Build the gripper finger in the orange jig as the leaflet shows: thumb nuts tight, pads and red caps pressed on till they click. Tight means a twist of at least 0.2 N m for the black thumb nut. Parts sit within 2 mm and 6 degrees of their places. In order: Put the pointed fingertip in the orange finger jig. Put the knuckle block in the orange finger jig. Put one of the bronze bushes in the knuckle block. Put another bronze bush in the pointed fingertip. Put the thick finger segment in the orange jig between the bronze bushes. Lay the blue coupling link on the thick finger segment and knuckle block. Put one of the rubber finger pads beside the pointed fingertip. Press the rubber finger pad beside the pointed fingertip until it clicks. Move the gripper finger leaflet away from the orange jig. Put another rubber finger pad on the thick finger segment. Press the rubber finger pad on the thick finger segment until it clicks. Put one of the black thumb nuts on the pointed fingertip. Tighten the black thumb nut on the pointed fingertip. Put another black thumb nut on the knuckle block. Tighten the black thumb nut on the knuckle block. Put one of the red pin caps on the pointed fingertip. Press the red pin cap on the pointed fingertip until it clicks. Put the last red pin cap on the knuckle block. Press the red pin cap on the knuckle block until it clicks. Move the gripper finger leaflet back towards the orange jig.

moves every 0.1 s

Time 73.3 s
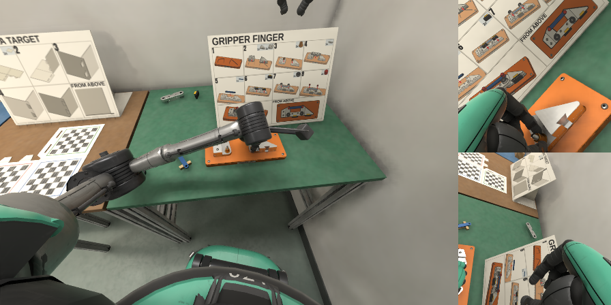C553 R534517357500600500409500542007t516531625i515563625m506543574r490541566l479539559e589507283 L520595332500600504484504401003t516466624i516442626m507456568r490458560l478460555e436576297

Lt500502500i500498500
Lt500503500i499497500
Lt500502500
L500500500t500501500i499496500
L500499500t500499500
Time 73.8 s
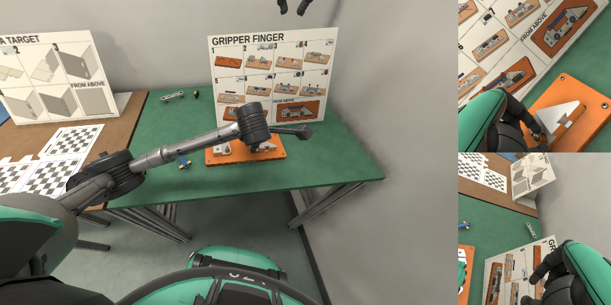C553 R534517357500600500409500542007t516531625i515563625m506543574r490541566l479539559e589507283 L520595332500600504484504401006t516469624i516440625m507456568r490458560l478460555e436576297

L500495500
L500490500
L501487500i500499500m500500502r500500502l500500502
L501487499t500501500m500501504
L500488499
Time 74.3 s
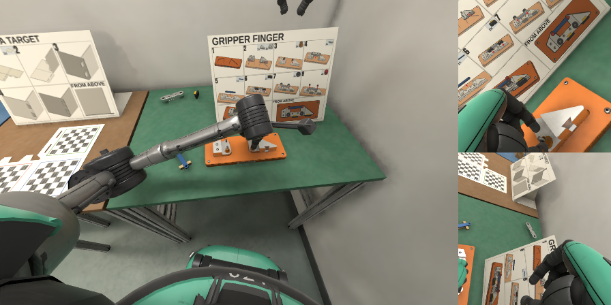C553 R534517357500600500409500542007t516531625i515563625m506543574r490541566l479539559e589507283 L520591332500600504484504401007t516468624i515437625m507456570r490458561l478460556e437575298

L500489500t499501500m500501503r500500502l500500502
Lm500500502
Lm500500502r500500502
hold
Lr500501501
Lr500501501l501501501
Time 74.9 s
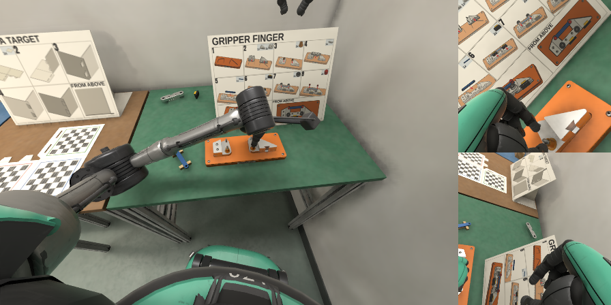C553 R534517357500600500409500542007t516531625i515563625m506543574r490541566l479539559e589507283 L520588332500600504484504401007t515469624i515436625m507457574r490459564l478460558e438574299

Le494490506
L500499500r500501501e489477513
Lr500501501e486467517
Le487464517
Le489462516
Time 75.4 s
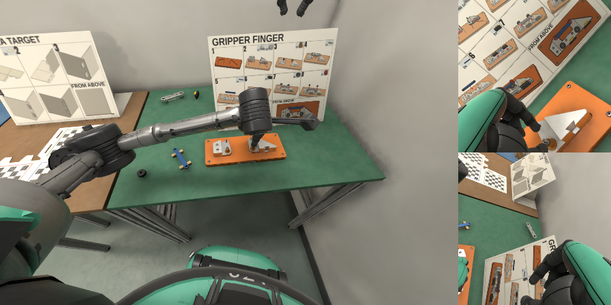C553 R534517357500600500409500542007t516531625i515563625m506543574r490541566l479539559e589507283 L520588333500600504484504401007t515469624i515436625m507457574r490460566l479461559e434563305

Le491461514
Le493460512
Le495458511
Le497458509
Le499459506
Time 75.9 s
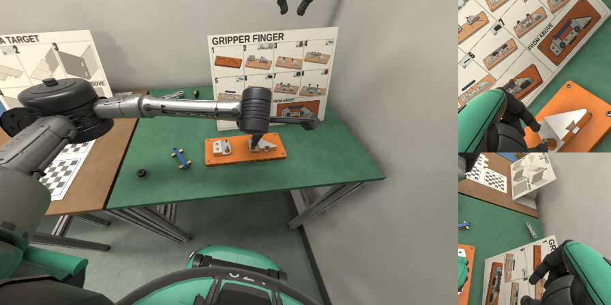C553 R534517357500600500409500542007t516531625i515563625m506543574r490541566l479539559e589507283 L520588332500600504484504401007t515469624i515436625m507457574r490460566l479461559e431542311

Le501460504
Le501470502
hold
hold
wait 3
Lt500504501i500495501m499500503
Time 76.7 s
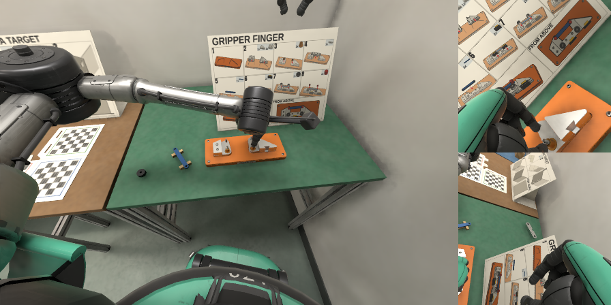C553 R534517357500600500409500542007t516531625i515563625m506543574r490541566l479539559e589507283 L520588332500600504484504401007t515469624i515436625m507457574r490460566l479461559e431531312

Lt500516503i500484502m499497519
Lt500529502i505469501m498478541
Lt501533499i505468499m498453546
Lt500528496i507477497m501447529
Li505487497m502459510
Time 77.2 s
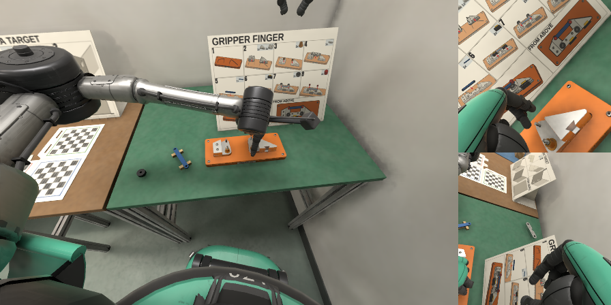C553 R534517357500600500409500542007t516531625i515563625m506543574r490541566l479539559e589507283 L520588332500600504484504401072t515501626i520402627m504425622r490460566l479461559e431531312

Lm502478500
hold
hold
Lm500499500
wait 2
L492497505t500499500i500502500m500501500
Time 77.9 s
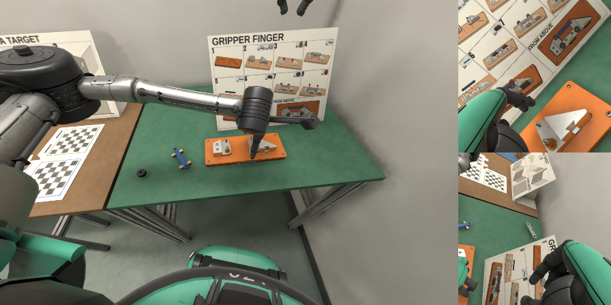C553 R534517357500600500409500542007t516531625i515563625m506543574r490541566l479539559e589507283 L520588332500600504484504401096t515512623i524394624m506394625r490460566l479461559e431531312

L483494510500499499500t500496501i500503501m500504500
L470493517499498499500t500494502m500503501e471495491
L461494521499497499500t500494501i500505501m500503500e464495487
L455495526499496500500t500497501i500504501m500501500e461496484
L454495528499496500500t500494501m500503500r500500499l500500499e461498481
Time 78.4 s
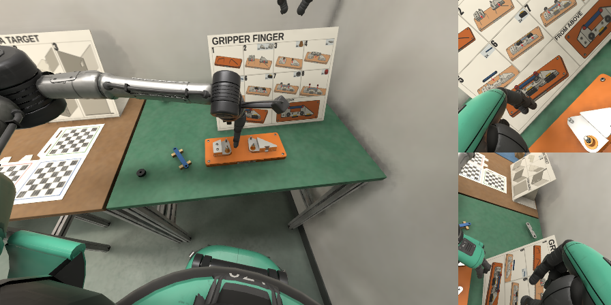C553 R534517356500600500409500542007t516531625i515563625m506543574r490541566l479539559e589506282 L505585341501600503488503401091t515505625i524400626m506398625r490460566l479461559e417529307

L453495528499496500500t500499500i500501500r500500501l500500501e465498480
L453495528499496499500t500494500i500507500m500507500e467499479
L453496530499495499500t500498499i500510499m500511500r500500501e471500480
L453497532498494499500t500496500i500510500m500512500e477500482
L455497535498493499500t500492500i500503500m500505500
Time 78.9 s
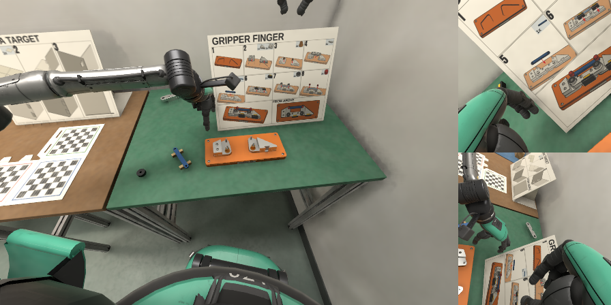C553 R534517357500600500409500542007t516531625i515563625m506543574r490541566l479539559e589507282 L482583356502600500496501400075t515500625i524410625m506409625r490460567l478461560e401529297

L458499537498492499500t500494500i500505500m500506500
L461501541498490500500t500490500m500505500
L464502544498489500500t500491500i500508500m500507500
L467502545498489499500t500491500i500505500m500505500
L468502543499490499500t500492500i500505500m500505500e511499510
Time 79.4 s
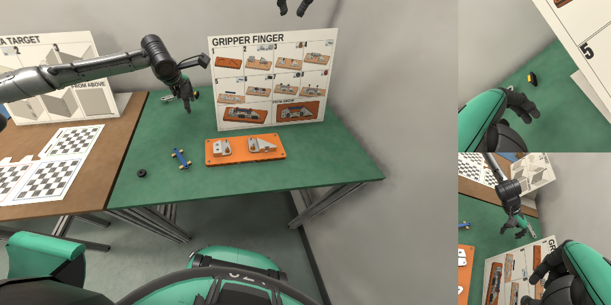C553 R534517357500600500409500542007t516531625i515563625m506543574r490541566l479539559e589507283 L462584377504600496513496401053t515487625i524418626m506418625r490460567l478461560e400530296

L473501537499492501500t500498500i500505500m500505500
L479500530499494502500t500497500i500505500m500505500
L486498523499496502500t500499500i500501500m500501500r500500499l501500499
L488498519500497502500t501494499i500502499m500503499r500500497l501500498
L485498523501495502500t500499500i500502500m500501500r500500499l501500500
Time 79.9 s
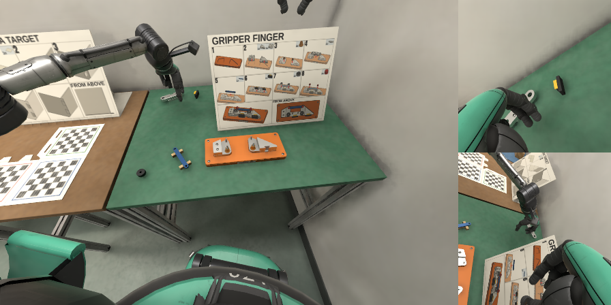C553 R534517356500600500409500542007t516531625i515563625m506543574r490541566l479539559e589506282 L452584392502600494522494403043t515481625i524423625m506423625r490460565l479461559e406529301

L481500530501492502500t500495499i500504500m500504500r500499499l500500499
L478503539502487501500t500502500i500501500m500501500r500500501l500500501
L477507544504484501500r500500501
L479513542505483501500
L483519534504486502500
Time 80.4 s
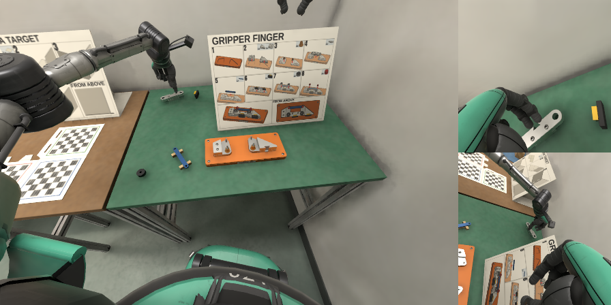C553 R534517356500600500409500542007t516531625i515563625m506543574r490541566l479539559e589506282 L442586408502600497540496409040t515481624i524426625m506425625r490460566l479461559e422532309

L490522520503491501500
L496521508
L499513502
L500505500
hold
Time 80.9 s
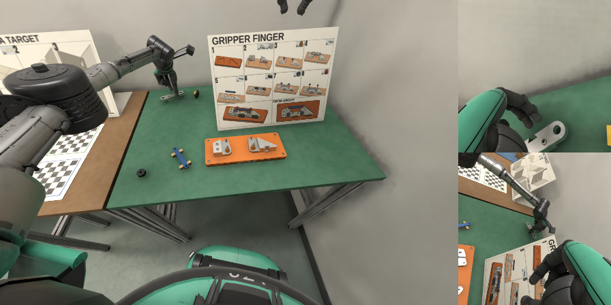C553 R534517356500600500409500542007t516531625i515563625m506543574r490541566l479539559e589506282 L438595416501600500550499413041t515481624i524425625m506425625r490460566l479461560e431537311

hold
hold
L499505501500499500500
L499510502
L500512502
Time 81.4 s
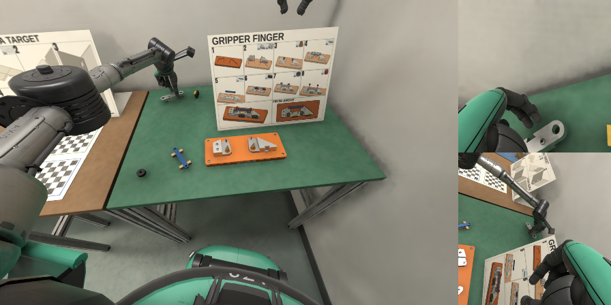C553 R534517356500600500409500542007t516531625i515563625m506543574r490541566l479539559e589506283 L438596416501600500551500414041t515481624i524425625m506425625r490460566l479461560e433538312

L500510501
L500506500
hold
hold
Lt500497500i500502500m500502500
Lt500492500i500507500m500508500
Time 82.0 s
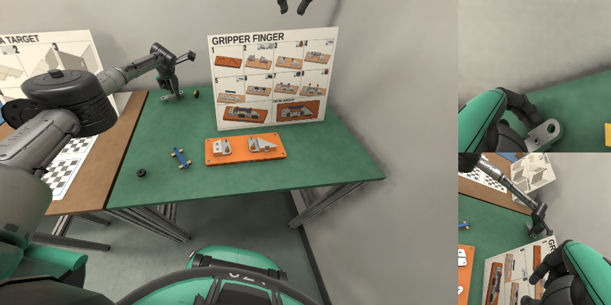C553 R534517356500600500409500542007t516531625i515563625m506543574r490541566l479539559e589506283 L438600417501600500551500414041t515481624i524425625m506425625r490460566l479461560e434539312

Lt500488500i500511500m500511500
Lt500498500i500501500m500501500
Lt501489497i499504499m500504498r500500498l500500498
Lt502481494i499508498m500507497r500500497
Lt502472490i499514496m500514495r500500497l501500497
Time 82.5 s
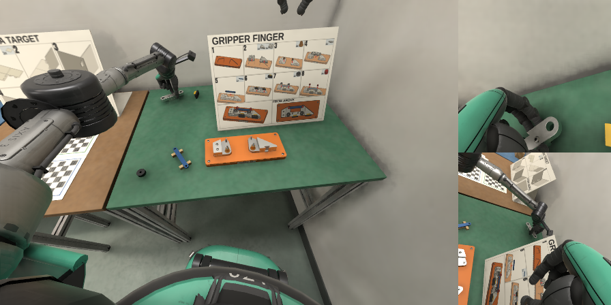C553 R534517356500600500409500542007t516531625i515563625m506543574r490541566l479539559e589506283 L438599417501600500551500414023t516471623i523433625m506433624r490460565l479461559e434539312

Lt502476491i499514496r500500497
Lr500500497l501499498
Lt502476491r500500497l500500498
Lr500500497l500500498
L500495500r500500497l500500498
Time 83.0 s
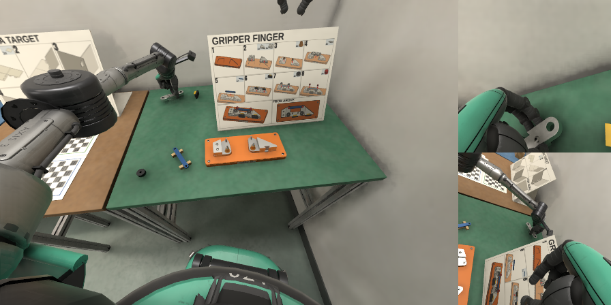C553 R534517356500600500409500542007t516531625i515563625m506543574r490541566l479539559e589506282 L438599417501600500551500414020t516469623i524434625m507434624r490460560l479460555e434539312

L500491500
L500488500r500499498l500499498
L500488499
L500488499e498491500
L500488500t503476491r499499499l500499499
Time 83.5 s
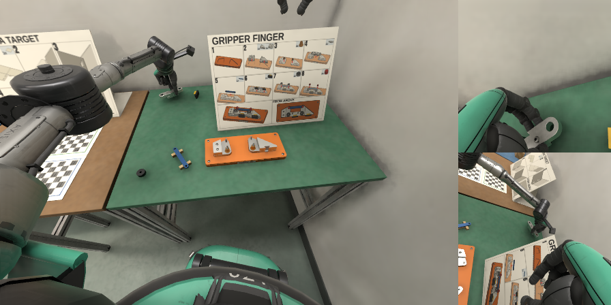C553 R534517357500600500409500542007t516531625i515563625m506543574r490541566l479539559e589506282 L438595416501600500551500414020t515469623i524434625m507434624r491459557l479459552e433537312

L500492500
hold
Lr500498499
hold
hold
L500488498
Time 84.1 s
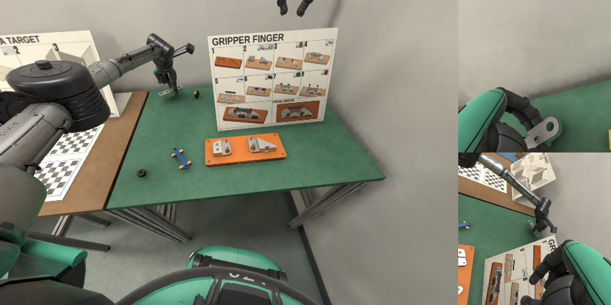C553 R534517357500600500409500542007t516531625i515563625m506543574r490541566l479539559e589507282 L438593417501600500551500414020t516469624i524434625m507434624r490457556l478458551e433536312

L501478496500503501500
L504477491501509501500
L507485485500517500500
L510492478500523500500
L512496474500527500500
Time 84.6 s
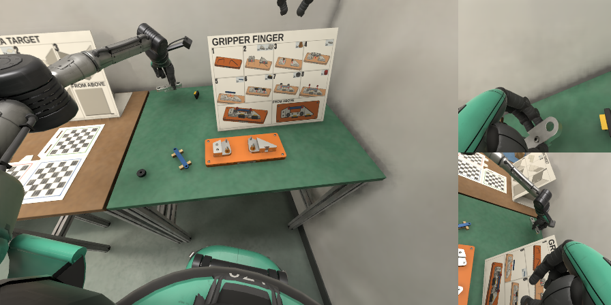C553 R534517357500600500409500542007t516531625i515563625m506543574r490541566l479539559e589507283 L441586411500600501532501405020t516469624i524434625m507434624r490457556l478458551e419532308

L514499472500531501500
L515499471500533501500e467499480
L515499471500533500500e471499480
L514499470500533500500e475500482
L514500470500533500500
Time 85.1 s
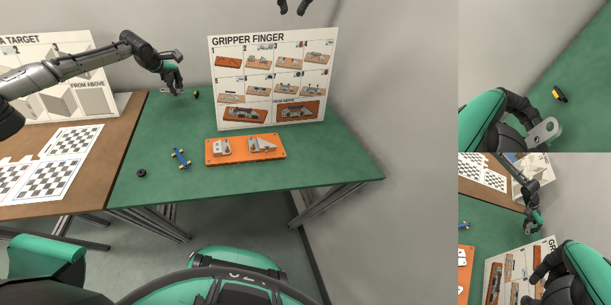C553 R534517357500600500409500542007t516531625i515563625m506543574r490541566l479539559e589507283 L447585397498600502478502402020t516469624i524434625m507434624r490457556l478458551e402532298

L514499470500533500500
L514498471500533500500
L514498471500534501500
L514499471500534501500
L515499471500534500500
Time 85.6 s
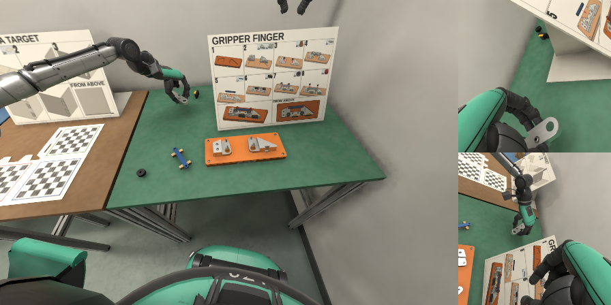C553 R534517356500600500409500542007t516531625i515563625m506543574r490541566l479539559e589506282 L454584383498600504429501430020t516469624i524434625m507434624r490457556l478458551e396534292

L515499471500533500500
L516498471500533500500e500501500
L516498471499533500500e502500501
L516497472499534499500t504476491
L516498473499534499500
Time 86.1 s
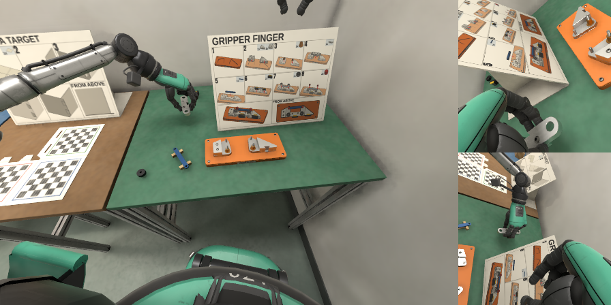C553 R534517357500600500409500542007t516531625i515563625m506543574r490541566l479539559e589507283 L462584368500600505402501480020t516469624i524434625m507434624r490457556l478458551e396535292

L516498474500533499500
L517499474499533499500
L519499475499533499500
L520499477499532499500e517500514
L520499479499530500500
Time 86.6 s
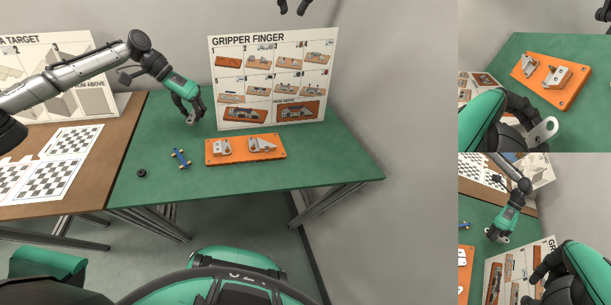C553 R534517357500600500409500542007t516531625i515563625m506543574r490541566l479539559e589507283 L470584356504600504407502536020t517470624i524434625m507435624r490457556l478458551e402537297

L519499482499527500500
L517500485499522500500
L514500489499517501500
L511499492499512501500
L509499493500510500500
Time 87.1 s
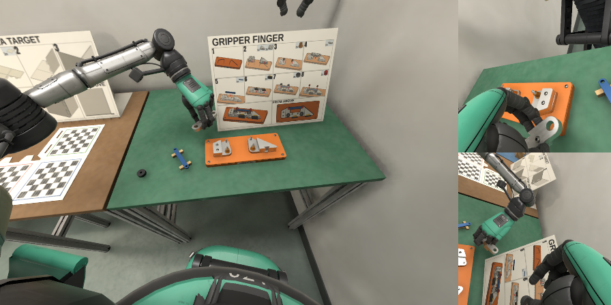C553 R534517357500600500409500542007t516531625i515563625m506543574r490541566l479539559e589507283 L478584349504600501425502566020t517470624i524434625m507435624r490457556l478458551e410538303

L509499493500509500500
L513500491500512501500
L518500489500516501500
L526501484500521501500e523497512
L531501481500525501500
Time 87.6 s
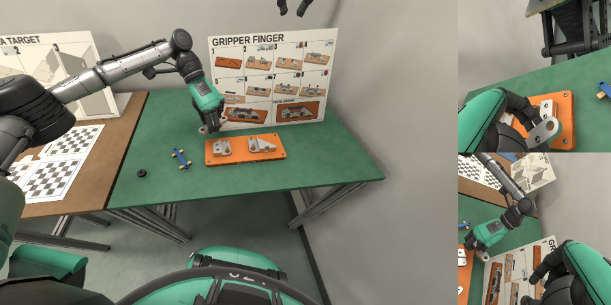C553 R534517357500600500409500542007t516531625i515563625m506543574r490541566l479539559e589507283 L485584345503600500440502580020t517470624i524434625m507435624r490457556l478458551e417538307

L536502478500527501500
L537502477500527501500
L533503477501524501500t501476491
L527503480501520500500
L517508487500513500500
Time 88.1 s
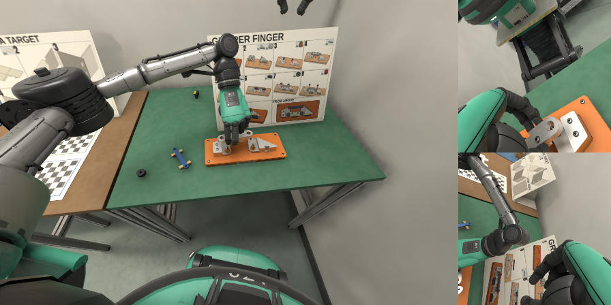C553 R534517357500600500409500542007t516531625i515563625m506543574r490541566l479539559e589506283 L503585333502600500484500599020t516470624i524434625m507435624r490457556l478458551e433538312

L510512492500508500500e512502502
L504510496
hold
L500500500500500499500
hold
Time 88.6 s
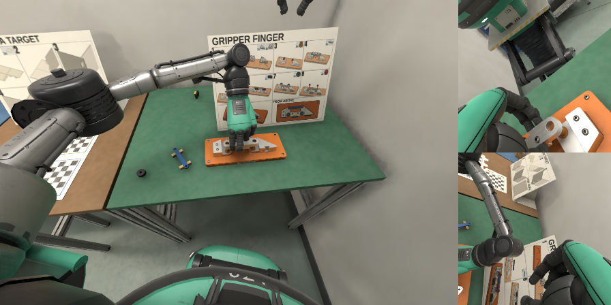C553 R534517357500600500409500542007t516531625i515563625m506543574r490541566l479539559e589507282 L505589331501600500491500600020t516470624i524434625m507435624r490457556l478458551e437539312

hold
L499498500500501499500
L499498500500502498500
L499500499
L499503499
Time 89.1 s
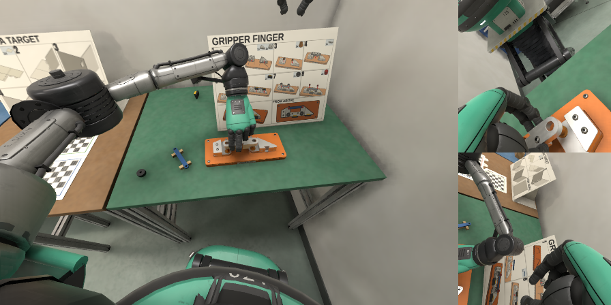C553 R534517357500600500409500542007t516531625i515563625m506543574r490541566l479539559e589507283 L505589331504600500493500600020t516470624i524434625m507435624r490457556l478458551e436540312

L500504499500501500500
L500504500
L500504500
L500504500
L500502499
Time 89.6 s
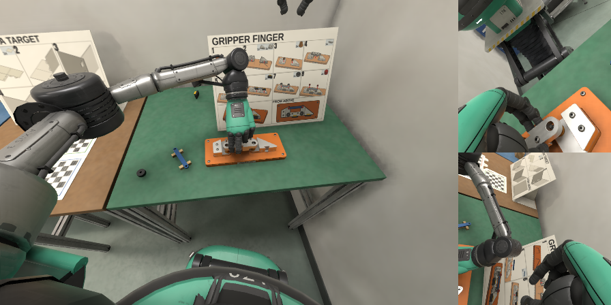C553 R534517357500600500409500542007t516531625i515563625m506543574r490541566l479539559e589507283 L505591331504600500494501600020t516470624i524434625m507435624r490457556l478458551e436541312

hold
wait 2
L500500500501499500500
L500500500501498500500
L500500500
L500500500
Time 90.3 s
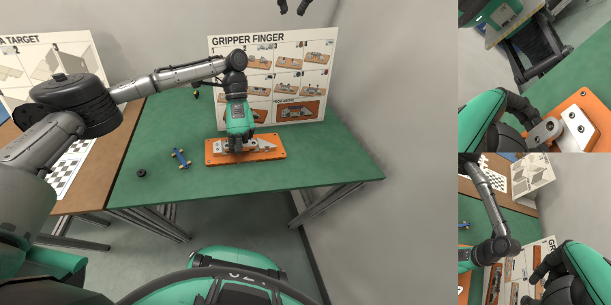C553 R534517357500600500409500542007t516531625i515563625m506543574r490541566l479539559e589507283 L505592331504600501492500600020t516470624i524434625m507435624r490457556l478458551e436541312

hold
L501500499
L501500499
L501500500
hold
L500500500
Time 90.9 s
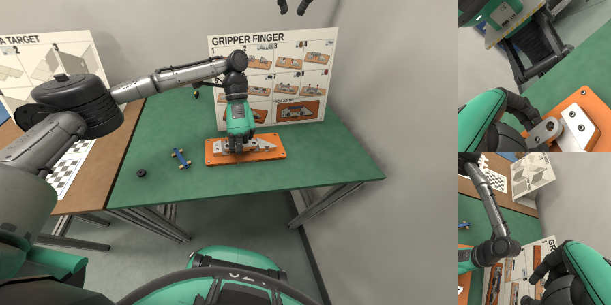C553 R534517357500600500409500542007t516531625i515563625m506543574r490541566l479539559e589507283 L505592331504600501492500600020t516470624i524434625m507435624r490457556l478458551e436541312

L500500500
hold
L499500500
L499501500
L500502500
L500503500
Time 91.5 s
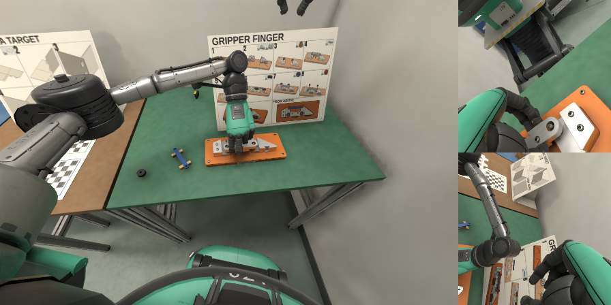C553 R534517357500600500409500542007t516531625i515563625m506543574r490541566l479539559e589507283 L505593331504600501492500600020t516470624i524434625m507434624r490457556l478458551e436541312

hold
hold
hold
L500499500
L501498500500500501500
L501498500500499501500
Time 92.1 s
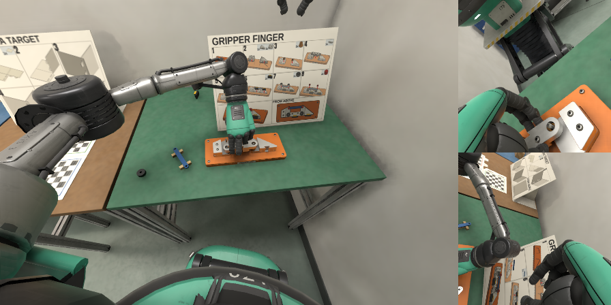C553 R534517357500600500409500542007t516531625i515563625m506543574r490541566l479539559e589507283 L505593331504600501492500600020t516470624i524434625m507434624r490457556l478458551e436542312

L501499500500498501500
L500500500500497500500
L500500500500497500500
L500500500500499500500
L500500500500502501500
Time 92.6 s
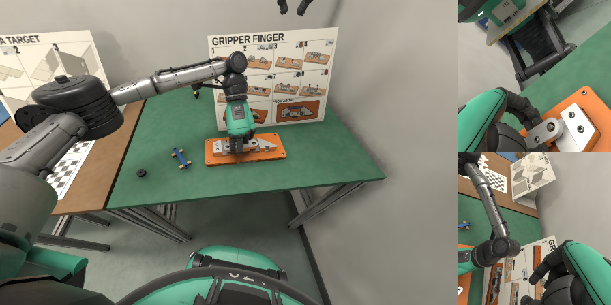C553 R534517357500600500409500542007t516531625i515563625m506543574r490541566l479539559e589507283 L505593331503600501489500599020t515470624i524434625m507434624r490457556l478458551e436542312

L500499500500503501500
L500499499500503501500
L500499499500503500500
L500499499500503500500
L500499500500503500500
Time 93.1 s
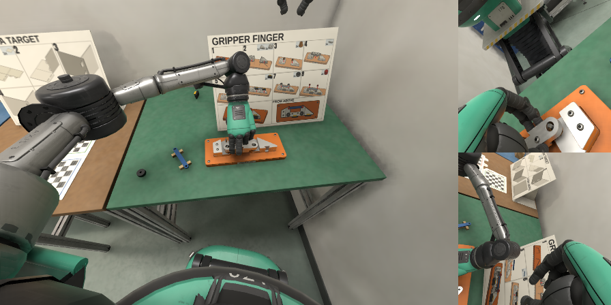C553 R534517357500600500409500542007t516531625i515563625m506543574r490541566l479539559e589507283 L505593331502600500494500600020t516470624i524434625m507434624r490457556l478458551e437542312

hold
hold
L500499500500499500500
L500499500500498500500
L500500500500497501500
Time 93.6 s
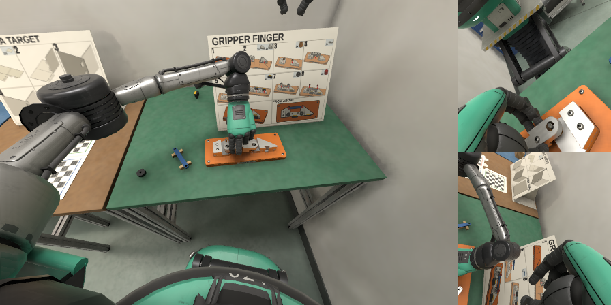C553 R534517357500600500409500542007t516531625i515563625m506543574r490541566l479539559e589507283 L505593331502600500494500600020t516470624i524434625m507434624r490457556l478458551e438542312

L500500500
hold
hold
hold
L499502500
L499504500500500499500
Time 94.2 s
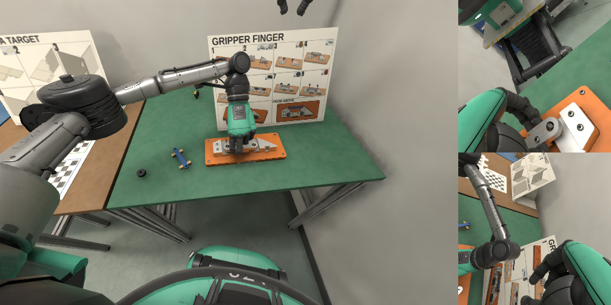C553 R534517357500600500409500542007t516531625i515563625m506543574r490541566l479539559e589507283 L505594331501600500493500600020t516470624i524434625m507434624r490457556l478458551e438542312

L499505500
L499505500500500498500t502482494i499509497m499509496
Lt501494498i500503499m500503499
Lt500501500i500499500m500499500
Lt500501500i500499500m500499500
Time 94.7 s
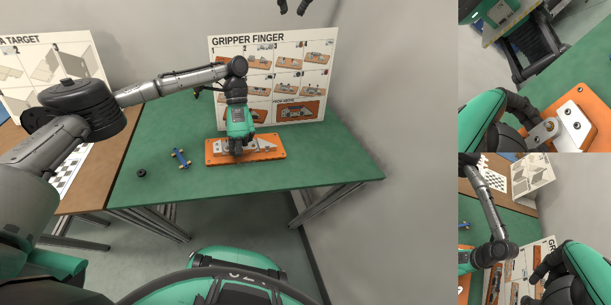C553 R534517357500600500409500542007t516531625i515563625m506543574r490541566l479539559e589507283 L505596331503600500493500600023t516471624i524433625m507433624r490457556l478458551e437543312

Lt500501500i500498500m500498500
Lt500502500i500498500m500498500
Lt500504500i500496500m500496500
Li500497500m500497500
Lt500504500i500499500m500499500r500501502l500502504
Lr500502506l500501503
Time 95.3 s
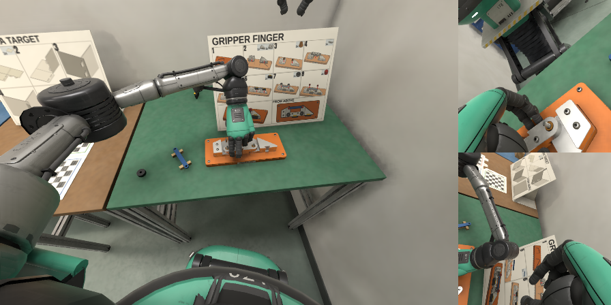C553 R534517357500600500409500542007t516531625i515563625m506543574r490541566l479539559e589507283 L505596331503600500493500600032t516476624i524429625m507429625r490457556l478459552e437543312

L500499500m499500501r500501504l501503504
L500495500t499501501r500503504l501501505e500494501
L500490500r500502504
L500486500i500499501
L500486500
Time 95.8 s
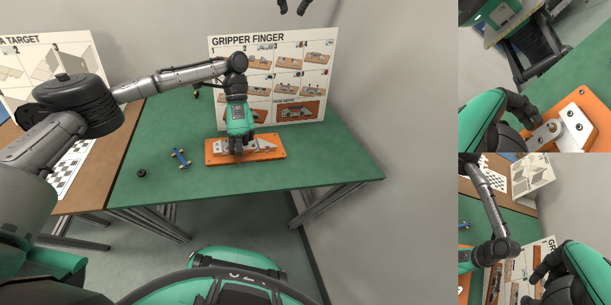C553 R534517357500600500409500542007t516531625i515563625m506543574r490541566l479539559e589507283 L505592331503600500493500600034t515478625i524429625m506429626r490461564l479461559e436541312

L500486500r500499501l500500501
L500488500r500499501
L500492500r500499501
Lr500500501
Lr500500501
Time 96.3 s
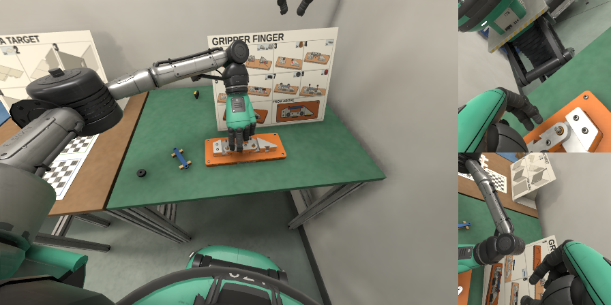C553 R534517357500600500409500542007t516531625i515563625m506543574r490541566l479539559e589507283 L505588332503600500493500600034t515478625i524428626m506429626r490460566l479461560e436539312

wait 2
L497497499500496500500
L494495498500492500500i499501500
L489496498500486500500
L486499498500482501500t500499500i500501500m500501500
L483500497500477501500e466499490
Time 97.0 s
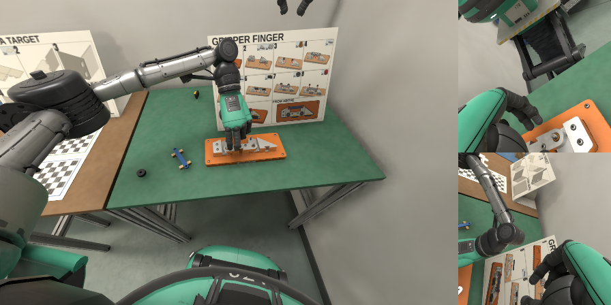C553 R534517357500600500409500542007t516531625i515563625m506543574r490541566l479539559e589507283 L501587331502600501475500597033t515477625i523429626m506429626r490460566l479461560e429539311

L480499496500473500500t500498500i500502500e460498486
L477498497500469500500t500499500m500501500e455498481
L476499497499467500500t500498500e455499478
L476500497499467500500t500499500
L476500496499467500500m500501500
